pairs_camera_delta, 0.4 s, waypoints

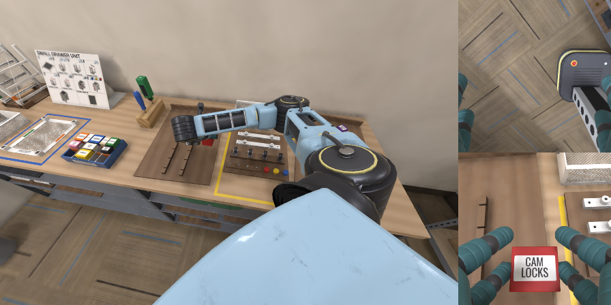R -92 -93 642, 14 -13 98, 98 16 -12, 35, tips 19 -26 131, 19 25 131, -19 27 131, -19 -27 131. L -534 245 136, 0 60 80, 75 -53 40, 112, tips 19 66 131, 19 -66 131, -19 -66 131, -19 66 131. Base. Head -41 53. Camera 1399, 0 -60 -80

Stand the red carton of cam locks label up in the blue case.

R: position x=+0 y=+0 z=+0 grip=+1 thumb thumb_x=+0 thumb_y=+0 thumb_z=+0 index index_x=+0 index_y=+1 index_z=-1 middle middle_x=+0 middle_y=-30 middle_z=-11 ring ring_x=+0 ring_y=+32 ring_z=-12 | L: position x=+0 y=+0 z=+0 | base forward=+12 left=+10 turn_left=+0.0 | head pan=+0.2 tilt=+0.0
